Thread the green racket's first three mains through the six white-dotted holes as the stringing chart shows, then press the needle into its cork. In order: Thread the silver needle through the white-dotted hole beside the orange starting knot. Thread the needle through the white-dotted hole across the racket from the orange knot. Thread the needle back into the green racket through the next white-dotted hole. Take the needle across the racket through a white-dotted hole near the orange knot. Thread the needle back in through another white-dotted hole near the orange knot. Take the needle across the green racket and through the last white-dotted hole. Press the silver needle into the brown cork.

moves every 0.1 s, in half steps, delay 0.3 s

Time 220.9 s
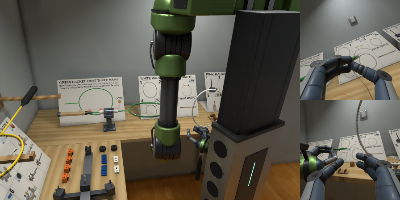C524 R566671529457471586589500545029t500476645i512522646m488522646e648617519 L528661550494459591586545525000t500505630i512496631m488496631e519625427

hold
hold
L496500501
L494502502
L494504502
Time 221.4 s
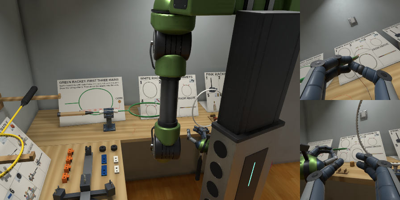C524 R566671529457471586589500545029t500476645i512522646m488522646e648617519 L528661550495458591585545526000t500505630i512496631m488496631e519625427

L494506502
L495506503
L495506503
L494506502
L496508501
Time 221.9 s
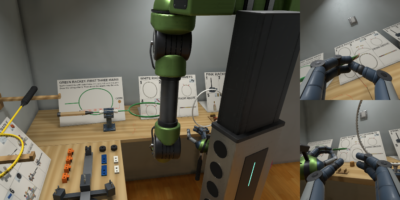C524 R566671529457471586589500545029t500476645i512522646m488522646e648617519 L528662551494458591585545526000t500505630i512496631m488496631e519625428

L498508499
L498510501
L500508500
L500506500
L501506498
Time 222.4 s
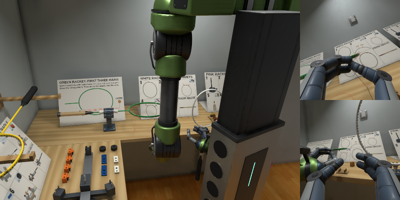C524 R566671529457471586589500545029t500476645i512522646m488522646e648617519 L527663551495458591585545526000t500505630i512496631m488496631e519625430

hold
L499504498
hold
L498504501
L500504500
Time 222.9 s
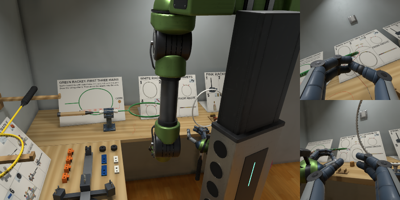C524 R566671529457471586589500545029t500476645i512522646m488522646e648617519 L527665551494458591585545526000t500505630i512496631m488496631e519625431

L500506500
hold
L499504498
hold
hold
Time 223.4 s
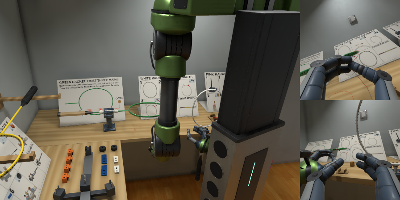C524 R566671529457471586589500545029t500476645i512522646m488522646e648617519 L527666552494458591585545526000t500505630i512496631m488496631e519625432

hold
Lt500504502
hold
hold
Lt500504502
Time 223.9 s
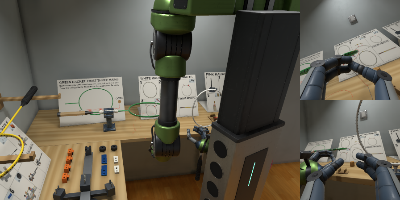C524 R566671529457471586589500545029t500476645i512522646m488522646e648617519 L527666552494458591585545526000t500505630i512496631m488496631e519626432

hold
Lt500504502
Lt500504502
Lt500504502
Lt500504502
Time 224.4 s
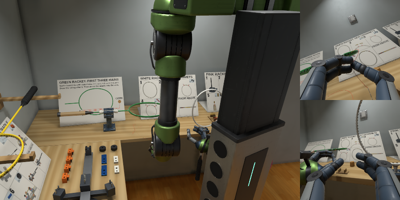C524 R566671529457471586589500545029t500476645i512522646m488522646e648617519 L527666552494458591585545526000t500510632i512498630m488498630e519626432

Lt500504502
Lt500504502
Lt500504502
Lt500504502
Lt500504502
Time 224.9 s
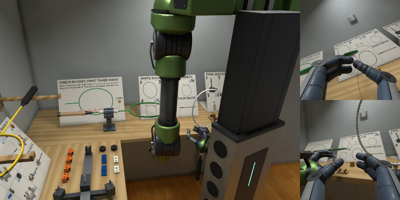C524 R566671529457471586589500545029t500476645i512522646m488522646e648617519 L527666552494458591585545526000t500516636i512499630m488499630e519626432

Lt500504501
Lt500504501
Lt500504501
Lt500504501
Lt500504501
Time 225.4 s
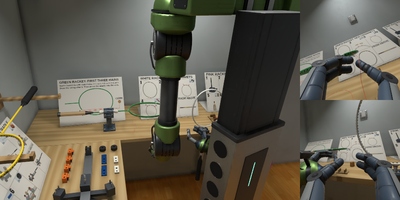C524 R566671529457471586589500545029t500476645i512522646m488522646e648617519 L527666552494458591585545526006t500522639i512499630m488499630e519626432

Lt500504501
Lt500504501
Lt500504501
Lt500504501
Lt500504501
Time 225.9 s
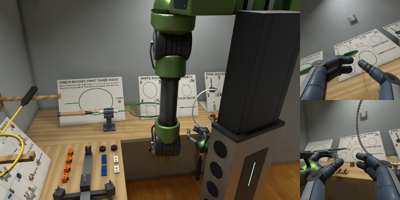C524 R566671529457471586589500545029t500476645i512522646m488522646e648617519 L527666552494458591585545526011t500527640i512499630m488499630e519626432

Lt500504501
Lt500504501
Lt500504501
Lt500504501
Lt500504501
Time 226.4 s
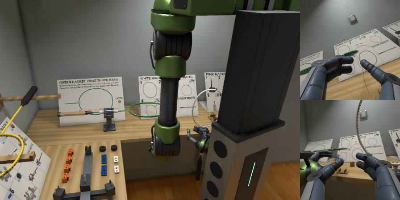C524 R566671529457471586589500545029t500476645i512522646m488522646e648617519 L527666552494458591585545526017t500533641i512499630m488499630e519626432

Lt500504500
Lt500504500
Lt500504500
Lt500504500
Lt500504500
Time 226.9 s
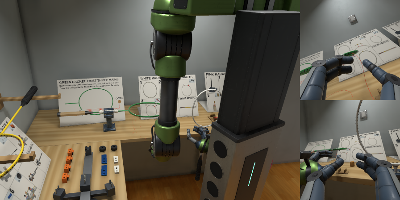C524 R566671529457471586589500545029t500476645i512522646m488522646e648617519 L527666552494458591585545526024t500540643i512499630m488499630e519626432

hold
hold
Lt500501501
hold
Lt500501501
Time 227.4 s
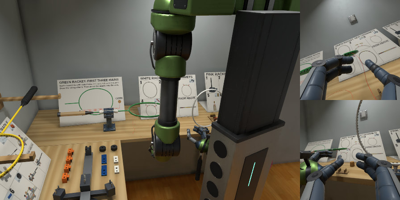C524 R566671529457471586589500545029t500476645i512522646m488522646e648617519 L527666552494458591585545526029t500545643i512499630m488499630e519626432

Lt500502501
Lt500503500
Lt500503500
hold
hold
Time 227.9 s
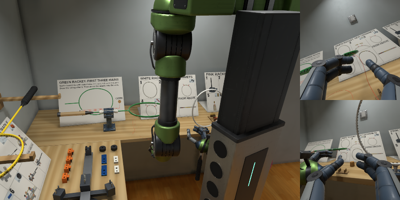C524 R566671529457471586589500545029t500476645i512522646m488522646e648617519 L527666552494458591585545526031t500547644i512499630m488499630e519626432

Lt500501501
hold
Lt500502501
Lt500502500
Lt500503500
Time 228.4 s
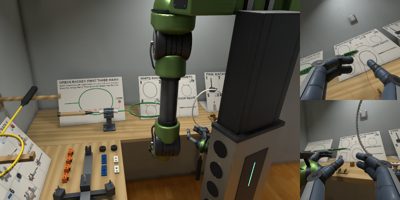C524 R566671529457471586589500545029t500476645i512522646m488522646e648617519 L527666552494458591585545526034t500550644i512499630m488499630e519626432

hold
Lt500502500
Lt500502500
hold
hold
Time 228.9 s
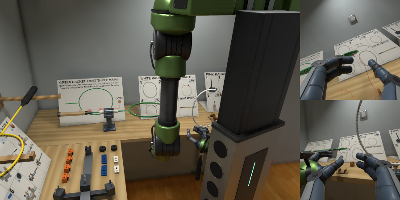C524 R566671529457471586589500545029t500476645i512522646m488522646e648617519 L527666552494458591585545526037t500553645i512499630m488499630e519626432

Lt500501500
Lt500501500
Lt500501500
Lt500501500
hold
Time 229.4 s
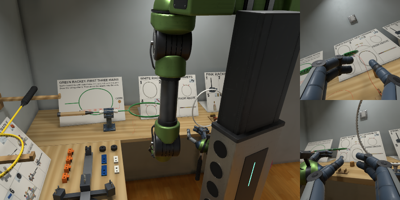C524 R566671529457471586589500545029t500476645i512522646m488522646e648617519 L527666552494458591585545526039t500555645i512499630m488499630e519626432

Lt500501500
hold
Lt500501500
hold
Lt500501500
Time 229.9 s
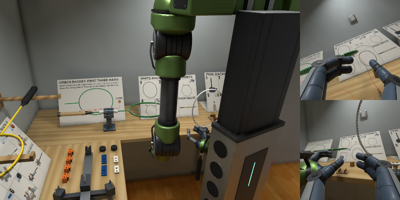C524 R566671529457471586589500545029t500476645i512522646m488522646e648617519 L527666552494458591585545526040t500556645i512499630m488499630e519626432

hold
hold
Lt500501500
hold
hold
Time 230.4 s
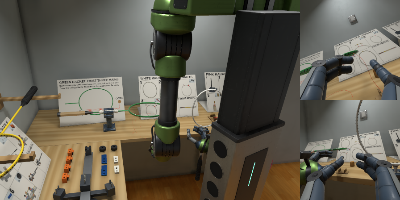C524 R566671529457471586589500545029t500476645i512522646m488522646e648617519 L527666552494458591585545526041t500557645i512499630m488499630e519626432

Lt500501500
hold
hold
Lt500501500
hold
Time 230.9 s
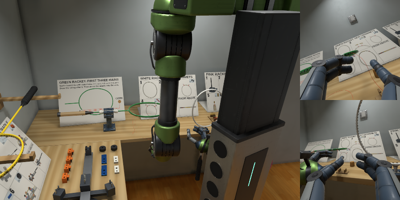C524 R566671529457471586589500545029t500476645i512522646m488522646e648617519 L527666552494458591585545526042t500558645i512499630m488499630e519626432

hold
Lt500501500
hold
hold
Lt500501500
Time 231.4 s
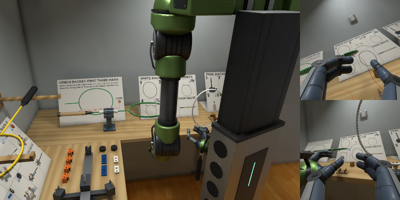C524 R566671529457471586589500545029t500476645i512522646m488522646e648617519 L527666552494458591585545526043t500559645i512499630m488499630e519626432

hold
hold
Lt500501500
hold
hold
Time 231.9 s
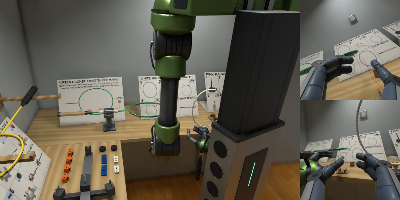C524 R566671529457471586589500545029t500476645i512522646m488522646e648617519 L527666552494458591585545526044t500560645i512499630m488499630e519626432

Lt500501500
hold
hold
hold
hold
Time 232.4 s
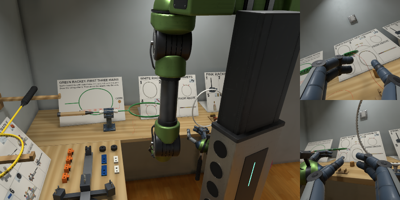C524 R566671529457471586589500545029t500476645i512522646m488522646e648617519 L527666552494458591585545526045t500561645i512499630m488499630e519626432

hold
hold
hold
hold
hold
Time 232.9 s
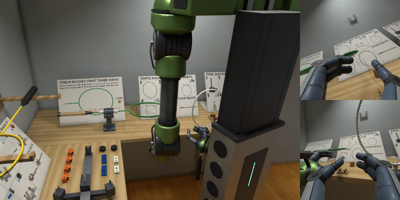C524 R566671529457471586589500545029t500476645i512522646m488522646e648617519 L527666552494458591585545526046t500561645i512499630m488499630e519626432

hold
hold
hold
hold
hold
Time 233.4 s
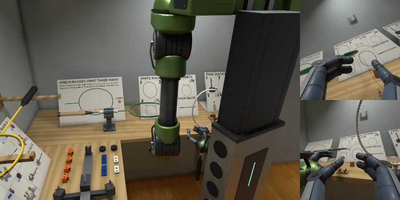C524 R566671529457471586589500545029t500476645i512522646m488522646e648617519 L527666552494458591585545526046t500561645i512499630m488499630e519626432

hold
hold
hold
hold
hold
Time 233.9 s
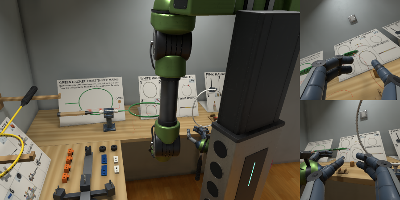C524 R566671529457471586589500545029t500476645i512522646m488522646e648617519 L527666552494458591585545526046t500561645i512499630m488499630e519626432

L504506501494502491500
L507512502485504481500
L509518502478506473500
L509520502477508469500
L509520504477508467500
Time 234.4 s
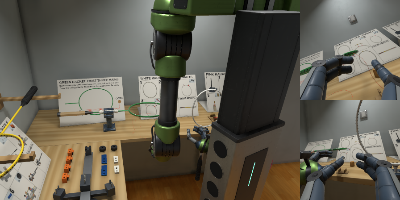C524 R566671529457471586589500545029t500476645i512522646m488522646e648617519 L527667552494459591586544526046t500561645i512499630m488499630e519626432

L510520506475508467500
L510520508475508467500
L512520507475508467500
L512520507475508467500
L510520508475508467500
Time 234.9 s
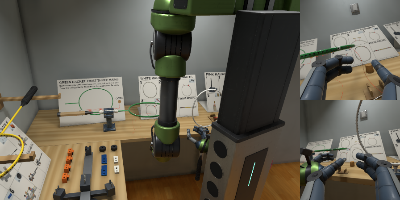C524 R566671529457471586589500545029t500476645i512522646m488522646e648617519 L528671553492474596594529516046t500561645i512499630m488499630e518625431

L508520506475510467500
L508520506477508469500
L505514503484506477500
hold
hold
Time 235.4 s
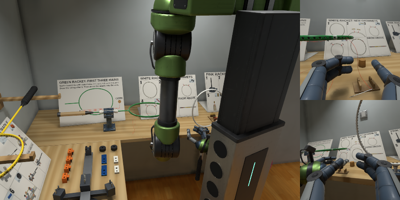C524 R566671529457471586589500545029t500476645i512522646m488522646e648617519 L530675555493491599599512508046t500561645i512499630m488499630e518625431

hold
hold
hold
L504500501t500491500i500485501m500485501
L509500504t500487500
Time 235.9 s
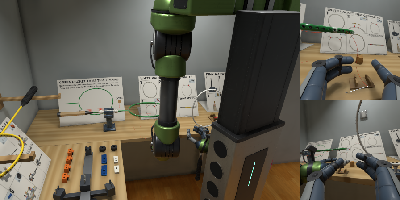C524 R566671529457471586589500545029t500476645i512522646m488522646e648617519 L531678556496500600600500504046t500561645i512499630m488499630e519625431

L514500507t500488500
L514500507t500488496
L514500507t500488491
L514500507t500486485
L512498505t500488488
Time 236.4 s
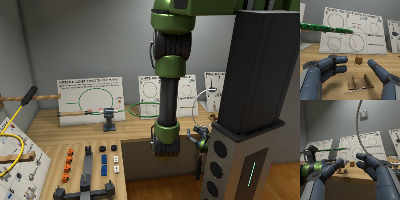C524 R566671529457471586589500545029t500476645i512522646m488522646e648617519 L532678556496500600600500504048t500552645i512487631m488487631e518625432

L507498502t500489493
Lt500489498
Lt500489499
Lt500498498i500501499m500501499
Lt500495496i500505497m500505497
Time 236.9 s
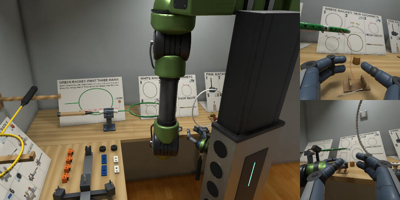C524 R566671529457471586589500545029t500476645i512522646m488522646e648617519 L534678558496500600600500504030t500531630i512484631m488484631e518626433

Lt500499500i500500499m500500499
Lt500494499i500502499m500502499
Lt500491497i500504498m500505498
Lt500490495i500506497m500506497
Lt500498503i500501502m500501502
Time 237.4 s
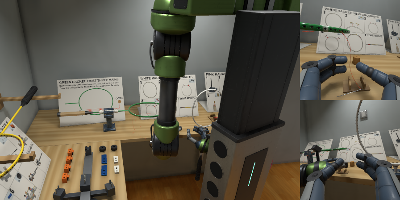C524 R566671529457471586589500545029t500476645i512522646m488522646e648617519 L534678558496500600600500504018t500521627i512486629m488486629e518626433

L500500500t500500504i500502503m500501503
L499500502t500500504m500502503
Lt500497501i500504501m500504501
L499498502t500496500i500505500m500505500
Lt500495500i500505500m500505500
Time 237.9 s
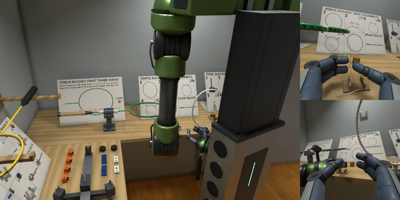C524 R566671529457471586589500545029t500476645i512522646m488522646e648617519 L534678558496500600600500504007t500513627i512489629m488489629e518626433

Lt500495500
Lt500495500i500505500m500505500
Lt500495500i500505500m500505500
Lt500495500
Lt500498499i500502499m500502499
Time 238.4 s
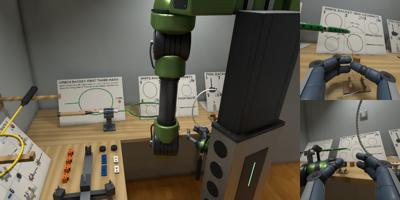C524 R566671529457471586589500545029t500476645i512522646m488522646e648617519 L534678558496500600600500504000t500508629i512495631m488495631e518626433

Lt500496497i500504497m500504497
Lt500494496i500505497m500506497
Lm500505497
hold
hold
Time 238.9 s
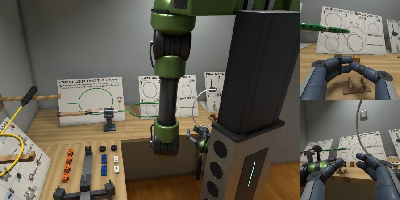C524 R566671529457471586589500545029t500476645i512522646m488522646e648617519 L534678558496500600600500504000t500506630i512497632m488498632e518626433

hold
hold
hold
L498498494498500499500
L497498488494500500500
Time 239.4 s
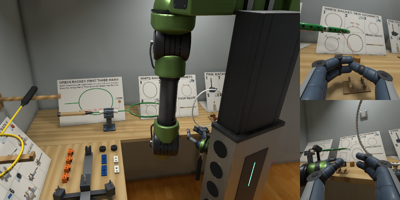C524 R566671529457471586589500545029t500476645i512522646m488522646e648617519 L534678558496500600600500504000t500505630i512498631m488498631e518626433

L496498485492500500500
L496498485492500500500
L496500485492500500500
L496500486491500498500
L496498485491500498500
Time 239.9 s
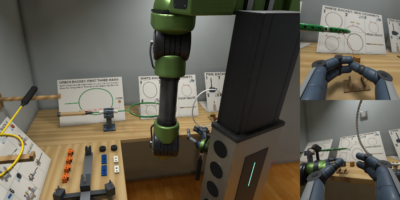C524 R566671529457471586589500545029t500476645i512522646m488522646e648617519 L534678557496502600600500504000t500505630i512498631m488498631e518625432

L496500485492500500500
L496500485490500501500
L494502485488500501500
L496502485485500500500
L495504483485500500500
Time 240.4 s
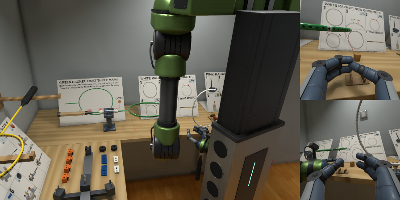C524 R566671529457471586589500545029t500476645i512522646m488522646e648617519 L533678555496508600600500504000t500505630i512498631m488498631e518625427

L496502485485500500500
L496504485485500500500
L496504486487500499500
L497506488487500499500
L497506488487500499500
